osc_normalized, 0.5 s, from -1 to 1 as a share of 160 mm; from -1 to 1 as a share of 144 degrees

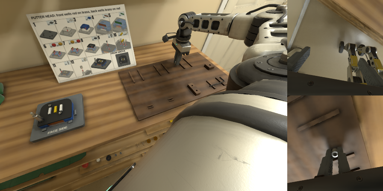R 377 -583 32, 0 0 -100, 86 -52 0, 12. L 310 342 224, 0 0 -100, -7 -100 0, 110. Base. Head -44 51. Camera 95 -53 430, 46 -43 -78, -69 -72 0

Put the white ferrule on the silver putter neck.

[-0.001, 0.011, 0.068, 0.000, 0.000, 0.000, 1.00, 0.000, 0.000, 0.000, 0.000, 0.000, 0.000, -1.00, 0.000, 0.000, 0.000, 0.000, 0.000]
